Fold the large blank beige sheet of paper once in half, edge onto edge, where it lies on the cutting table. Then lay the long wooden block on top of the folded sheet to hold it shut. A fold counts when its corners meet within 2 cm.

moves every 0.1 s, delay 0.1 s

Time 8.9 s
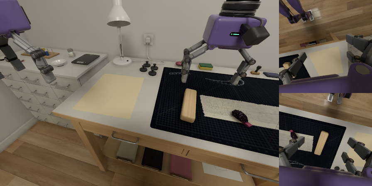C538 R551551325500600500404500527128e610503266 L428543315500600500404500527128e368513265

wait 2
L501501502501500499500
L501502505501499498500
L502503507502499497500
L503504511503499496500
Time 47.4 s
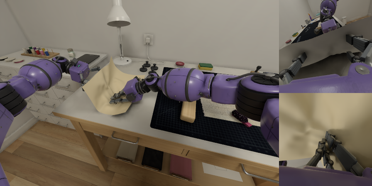C538 R465608368417553518552585489002e573548301 L451588381594528479476511404127e397561310

hold
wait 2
L502500500499500501500
L508498498496498503500
L515495496493497505500
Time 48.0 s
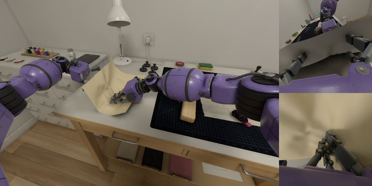C538 R465608368417553518552585489002e573548301 L452587381594529480477508403127e396560310

L518495495492497506500
L519497496492497508500
L519499497492496510500
L519499497493496511500
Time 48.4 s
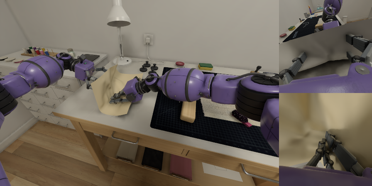C538 R465608368417553518552585489002e573548301 L461586379590538481482494402127e393556308

L519500497494496512500
L518501498494496512500
L511501499e501490502
L504499499499499502500
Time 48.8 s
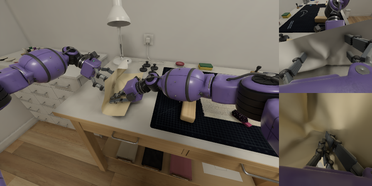C538 R465607368417553518552585489002e573548301 L467587378585550482488484402127e392552309

hold
hold
hold
hold
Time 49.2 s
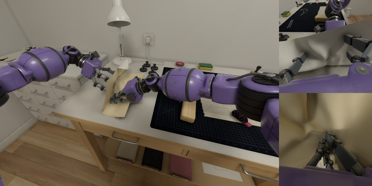C538 R465608368417553518552585489002e573548301 L467586378584551483489485402127e392551308

hold
hold
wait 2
L498500501500501499500
L486499502504503492500
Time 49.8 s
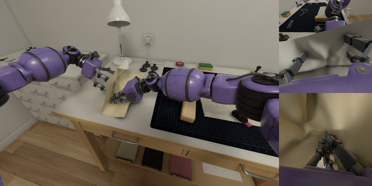C538 R465608368417553518552585489002e573548301 L467587378584550482488485402127e392551308

L472499504508505486500
L464503506510506485500
L464505508512505488500
L465508508512502492500
